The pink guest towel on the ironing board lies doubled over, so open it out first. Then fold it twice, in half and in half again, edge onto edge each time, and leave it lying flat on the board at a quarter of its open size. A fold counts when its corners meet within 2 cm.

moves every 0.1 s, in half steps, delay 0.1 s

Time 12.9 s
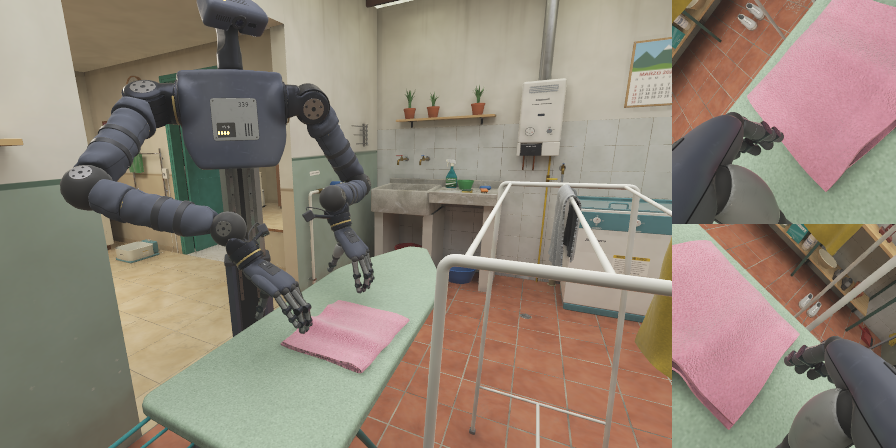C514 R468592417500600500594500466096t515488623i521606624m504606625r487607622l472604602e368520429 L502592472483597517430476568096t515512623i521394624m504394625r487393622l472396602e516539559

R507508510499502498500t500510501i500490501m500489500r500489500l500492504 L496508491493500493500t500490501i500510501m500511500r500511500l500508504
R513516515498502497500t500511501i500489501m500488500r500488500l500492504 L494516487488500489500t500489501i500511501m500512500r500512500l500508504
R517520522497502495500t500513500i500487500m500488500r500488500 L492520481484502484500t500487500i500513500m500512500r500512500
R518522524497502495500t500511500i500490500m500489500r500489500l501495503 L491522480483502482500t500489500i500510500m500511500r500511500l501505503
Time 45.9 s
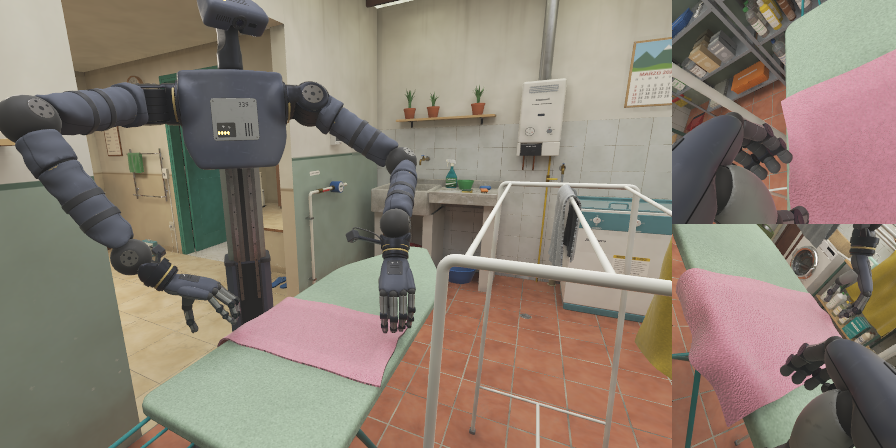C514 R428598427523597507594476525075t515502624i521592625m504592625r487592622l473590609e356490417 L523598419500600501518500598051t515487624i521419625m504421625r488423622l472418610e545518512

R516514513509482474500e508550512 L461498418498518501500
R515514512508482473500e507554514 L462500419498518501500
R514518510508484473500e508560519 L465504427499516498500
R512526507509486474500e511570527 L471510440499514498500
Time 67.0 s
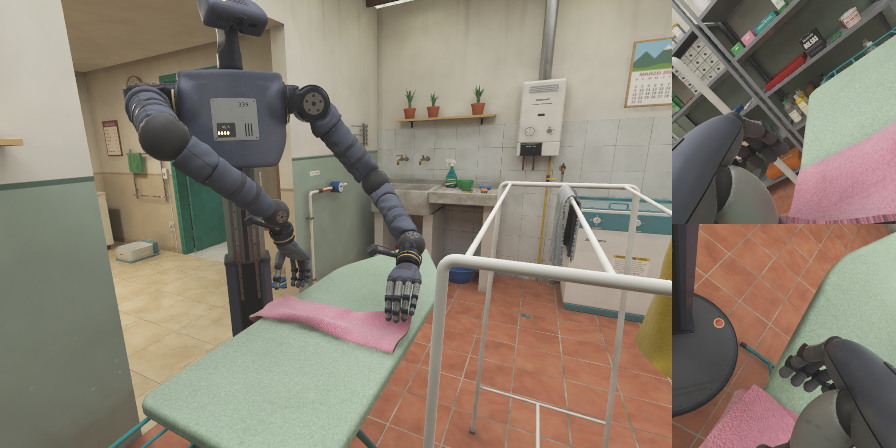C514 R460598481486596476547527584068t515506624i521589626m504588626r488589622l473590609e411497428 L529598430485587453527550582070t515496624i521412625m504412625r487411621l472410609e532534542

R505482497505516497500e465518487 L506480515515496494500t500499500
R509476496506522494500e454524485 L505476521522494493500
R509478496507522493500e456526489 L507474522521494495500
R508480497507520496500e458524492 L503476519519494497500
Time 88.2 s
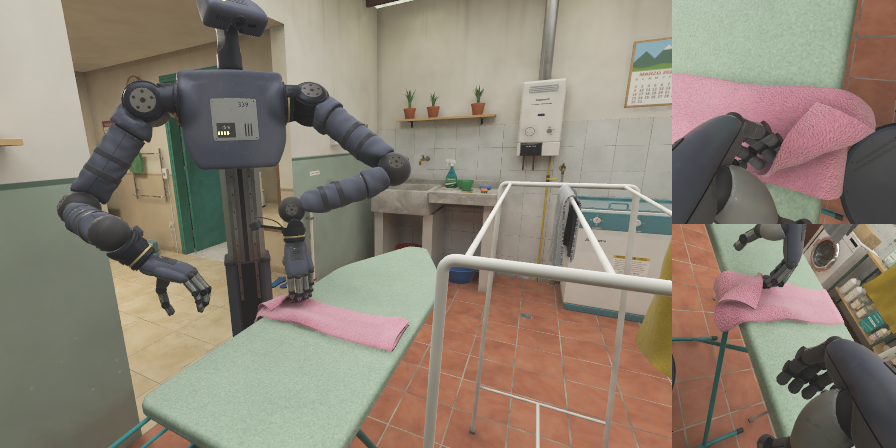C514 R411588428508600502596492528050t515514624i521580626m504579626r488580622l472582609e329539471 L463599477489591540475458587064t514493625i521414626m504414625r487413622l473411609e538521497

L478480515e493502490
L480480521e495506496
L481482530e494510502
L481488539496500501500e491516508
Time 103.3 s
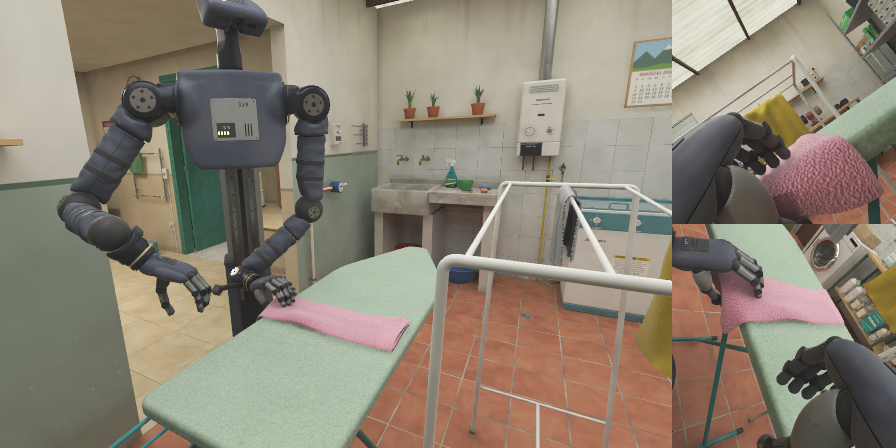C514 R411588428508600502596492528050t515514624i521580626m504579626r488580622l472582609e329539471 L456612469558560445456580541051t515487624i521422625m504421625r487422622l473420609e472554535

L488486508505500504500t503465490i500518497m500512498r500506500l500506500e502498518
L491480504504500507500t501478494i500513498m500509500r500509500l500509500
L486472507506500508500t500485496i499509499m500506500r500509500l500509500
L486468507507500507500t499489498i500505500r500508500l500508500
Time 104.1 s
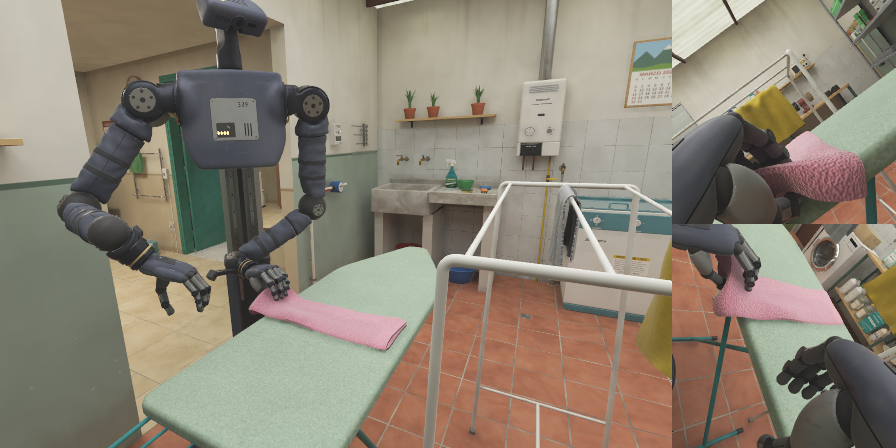C514 R411588428508600502596492528050t515514624i521580626m504579626r488580622l472582609e329539471 L453605471553570451449572548018t516469623i521436625m504435625r487438622l472436609e478553542

L513478494504500507500i500501500
L512482492506500506500t500501500
L508488494r500501500l500501500
L505492497i500499500
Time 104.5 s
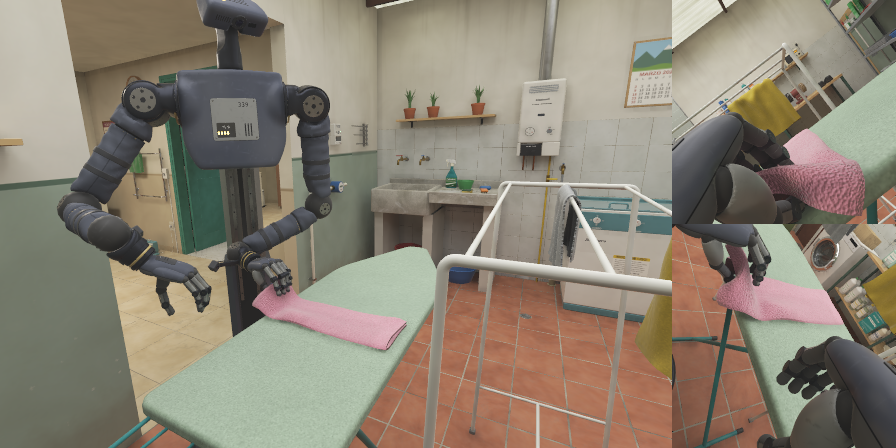C514 R411588428508600502596492528050t515514624i521580626m504579626r488580622l472582609e329539471 L455601470549574454446567550020t516471624i521437625m504436625r487440622l472438609e482553544

Lt500501501m500501501
hold
Lt500504501i500494501m500494501r500489500l500489500
Lt500512500i500486501m500485500r500482500l500485501
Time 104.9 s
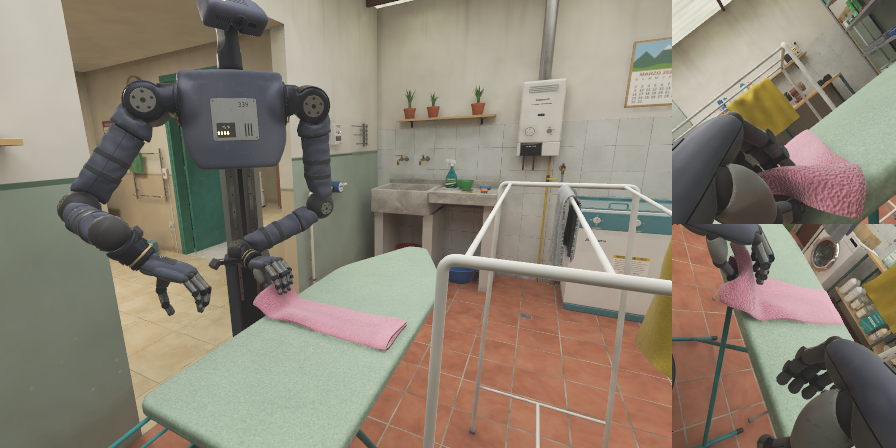C514 R411588428508600502596492528050t515514624i521580626m504579626r488580622l472582609e329539471 L456600470550574454446567550022t515473624i521436625m504437625r487440622l472439609e482553544

hold
L500500500501500502500r500489499l500489499
hold
Lr500498500
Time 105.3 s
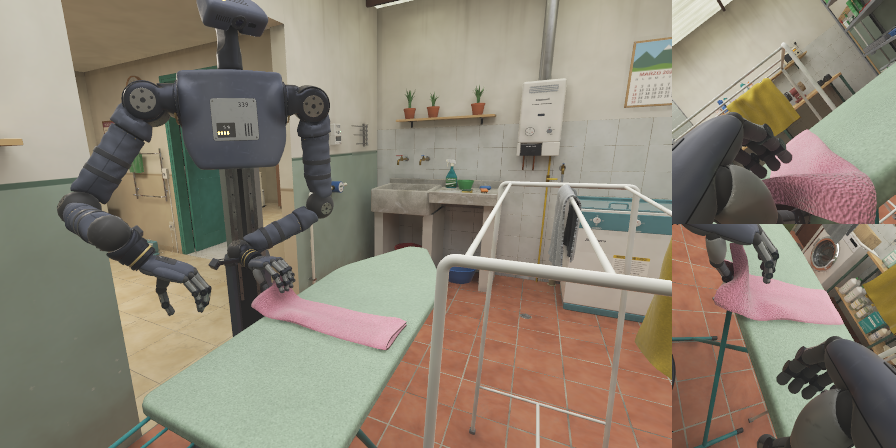C514 R411588428508600502596492528050t515514624i521580626m504579626r488580622l472582609e329539471 L455600470549574455446567551047t515484624i521422626m504422625r487422622l472422610e482553544

L500500500
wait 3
L497494502499500498500
L493488504495500496500
L492482506494500494500
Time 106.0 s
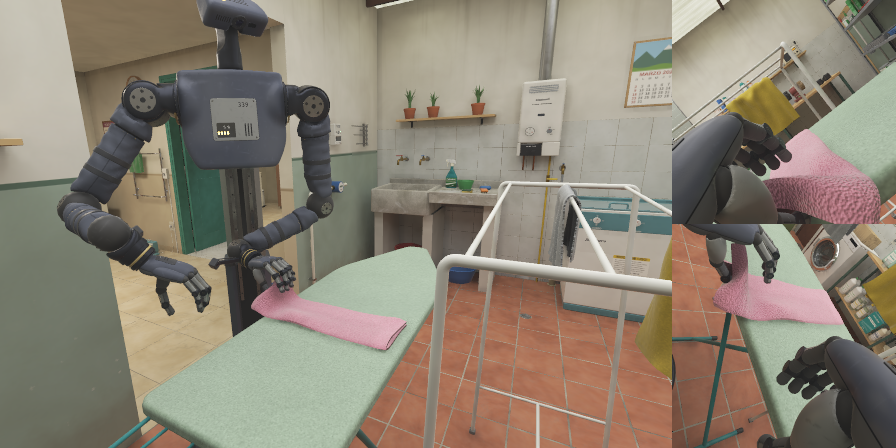C514 R411588428508600502596492528050t515514624i521580626m504579626r488580622l472582609e329539471 L455599470550574454446568550048t515485624i521422626m504422625r487421622l472419609e482553544

L492480506494500494500e489498512
L490480507496500493500e485496517
L491480508496500493500e485496517
L493484504494500494500
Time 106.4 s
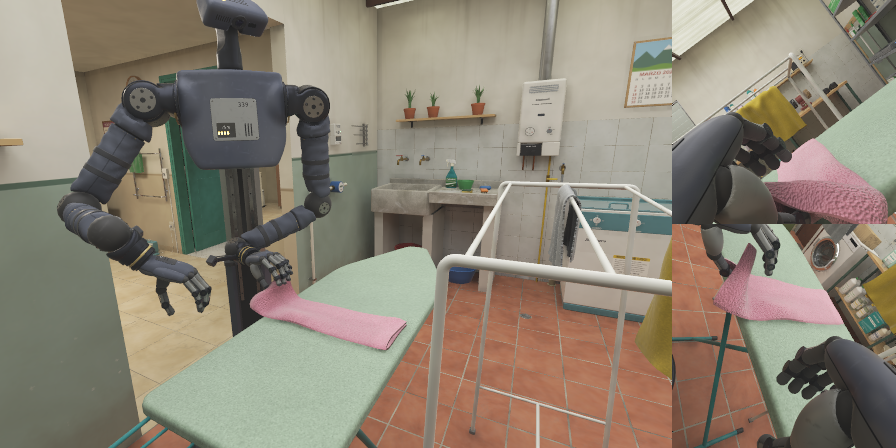C514 R411588428508600502596492528050t515514624i521580626m504579626r488580622l472582609e329539471 L453595471553570451449572547048t515485624i521422626m504422625r487421622l472419609e479552547

L497488502495500496500
L503498498498500497500
L511506495498500497500
L513508494
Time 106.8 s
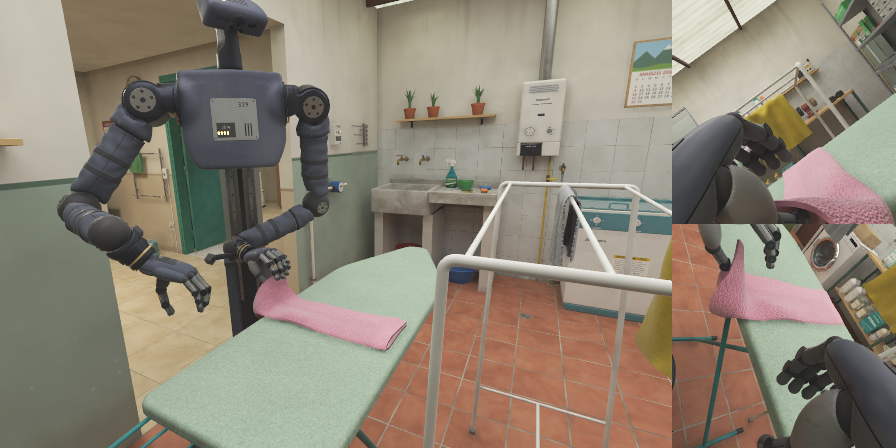C514 R411588428508600502596492528050t515514624i521580626m504579626r488580622l472582609e329539471 L453593471555566449451575545048t515485624i521422626m504422625r487421622l472419609e479552546

L509506496
hold
L502502499
hold
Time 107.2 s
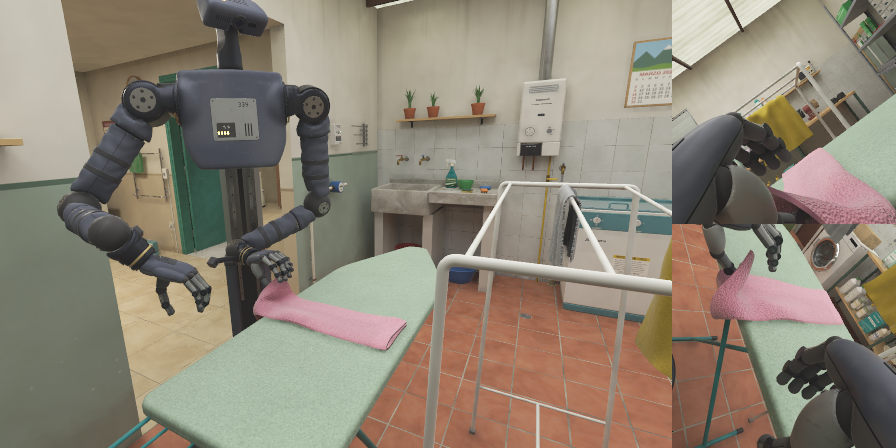C514 R411588428508600502596492528050t515514624i521580626m504579626r488580622l472582609e329539471 L455594470555566449452575545048t515485624i521422626m504422625r487421622l472419609e480553546

hold
hold
hold
hold
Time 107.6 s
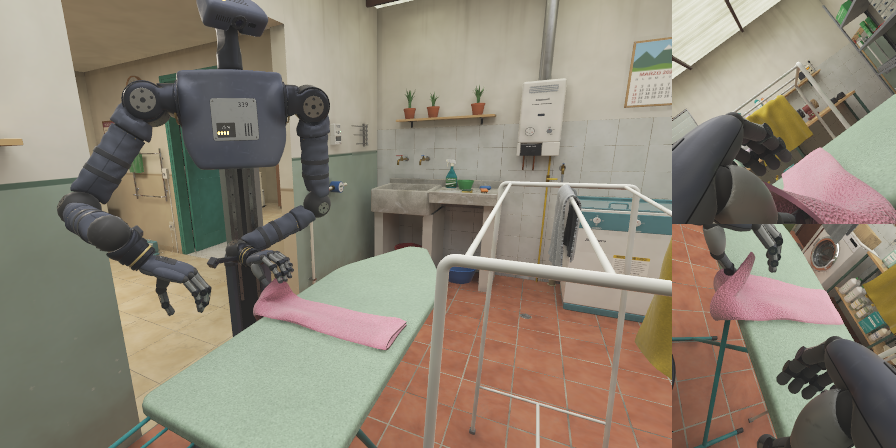C514 R411588428508600502596492528050t515514624i521580626m504579626r488580622l472582609e329539471 L455594470555566449452575545048t515485624i521422626m504422625r487421622l472419609e480553546

hold
hold
hold
hold
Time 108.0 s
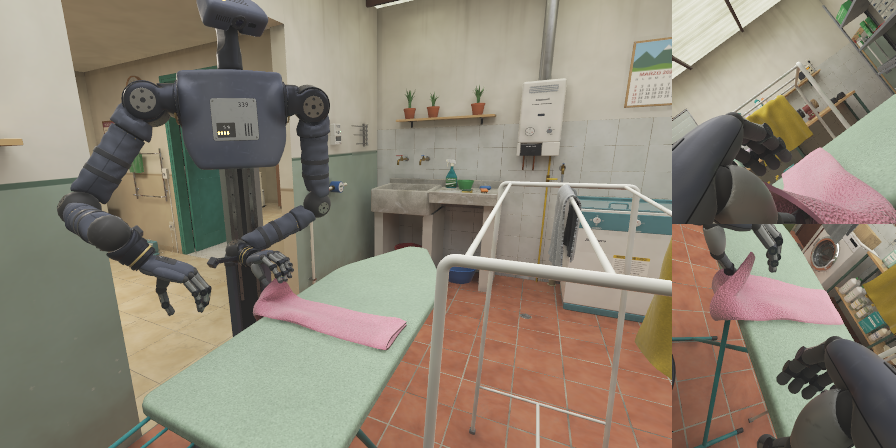C514 R411588428508600502596492528050t515514624i521580626m504579626r488580622l472582609e329539471 L455594470555566449452575545048t515485624i521422626m504422625r487421622l472419609e480553546

hold
hold
hold
hold
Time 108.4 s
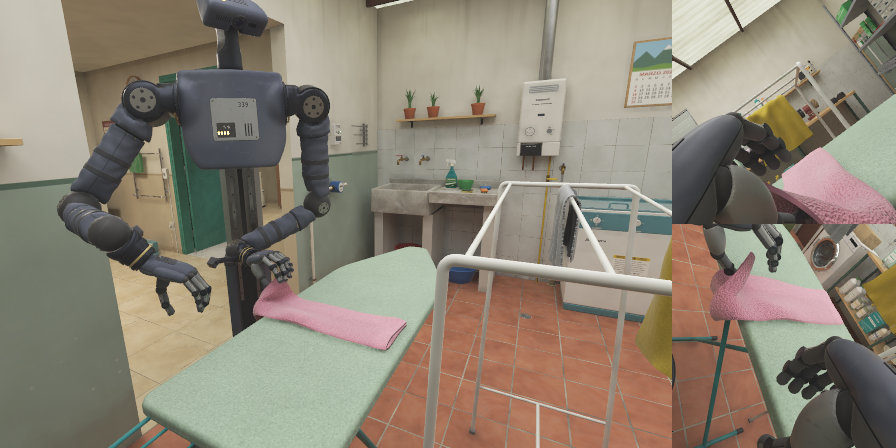C514 R411588428508600502596492528050t515514624i521580626m504579626r488580622l472582609e329539471 L455594470555566449452575545048t515485624i521422626m504422625r487421622l472419609e480553546

hold
hold
hold
hold
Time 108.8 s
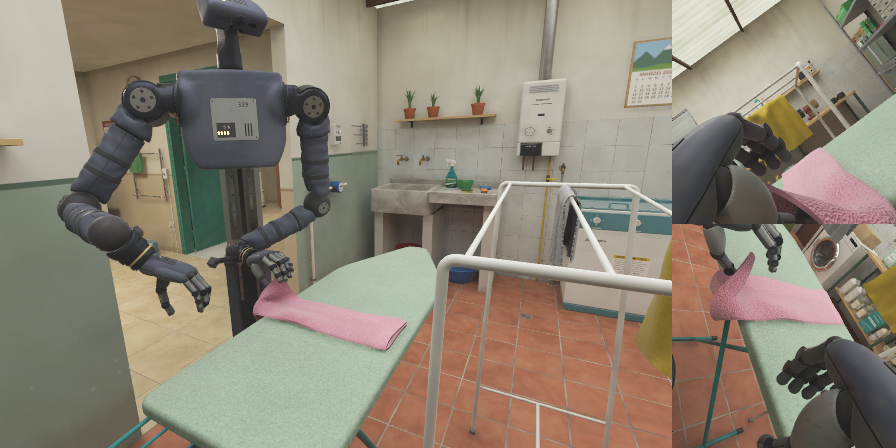C514 R411588428508600502596492528050t515514624i521580626m504579626r488580622l472582609e329539471 L455594470555566449452575545048t515485624i521422626m504422625r487421622l472419609e480553546

hold
L494498502502500503500t500502500i500498500m500498500r500498500l501498500
L487498506504502507500t500510500i500489500m500490500r500490500l501492501
L481504508511502512500t500511500m500489500r500489500
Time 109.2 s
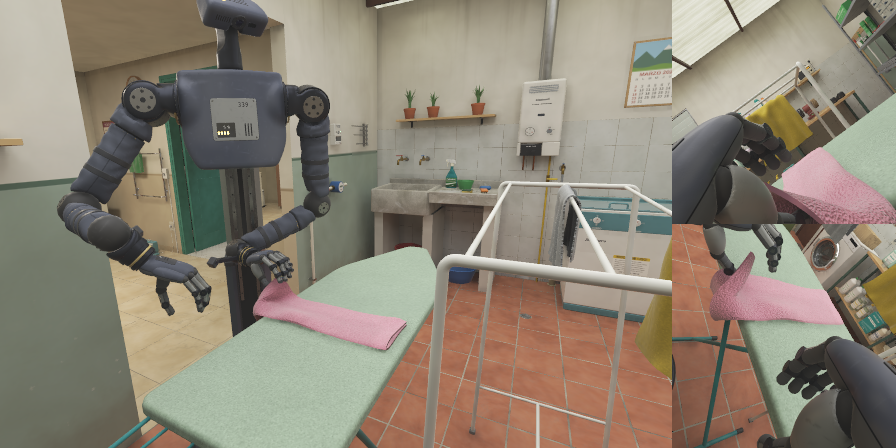C514 R411588428508600502596492528050t515514624i521580626m504579626r488580622l472582609e329539471 L454594470554567450451574546050t515486624i521421626m504421625r487420622l472418609e479552547

L477510508516500516500
L476518507517500518500l500497499
L478524507517500518500t500501500
L480530509516500516500
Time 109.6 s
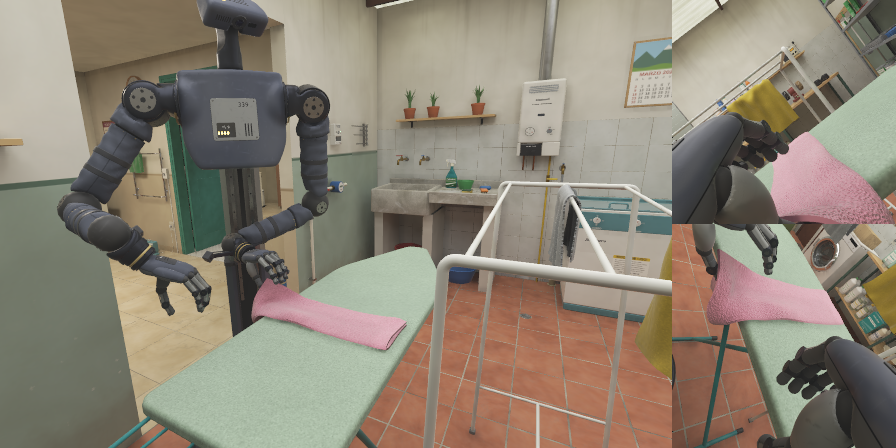C514 R411588428508600502596492528050t515514624i521580626m504579626r488580622l472582609e329539471 L449597472546578457443563553070t515496624i521411626m504411625r487410622l473411609e477552549

L480528509514500517500
L483512507514500517500
L491490504517500518500
L503462498518500519500
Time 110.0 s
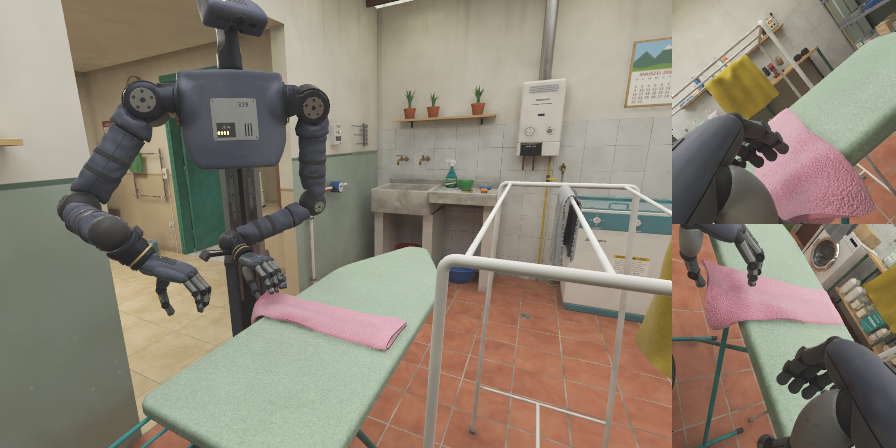C514 R411588428508600502596492528050t515514624i521580626m504579626r488580622l472582609e329539471 L445602474536587466436549559070t515496624i521411626m504410625r487410622l472409609e476551551

L519444489519502521500
L545446477522504522500
L569460466522504522500e558498497
L583468458521506520500e568500486
